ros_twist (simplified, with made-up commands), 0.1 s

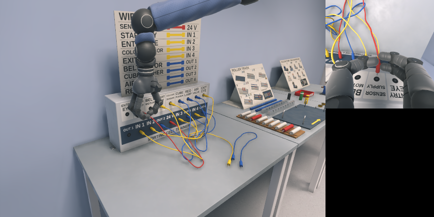R 803 -212 176, 5 -2 -100, 24 97 -1, 0, tips 0 -14 158, 15 6 160, -15 11 160. Base. Camera 294 329 493, 58 -74 -36, -79 -61 -1

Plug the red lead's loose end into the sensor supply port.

twist: {linear: {x: 0.021, y: -0.008, z: -0.002}, angular: {x: 0.00, y: 0.00, z: 0.00}}
gripper: {position: 0.000}
thumb: {thumb_x: 0.000, thumb_y: 0.000, thumb_z: 0.000}
index: {index_x: 0.000, index_y: 0.000, index_z: 0.000}
middle: {middle_x: 0.000, middle_y: 0.000, middle_z: 0.000}
cmd_vel: {linear: {x: 0.000, y: 0.000}, angular: {z: 0.00}}
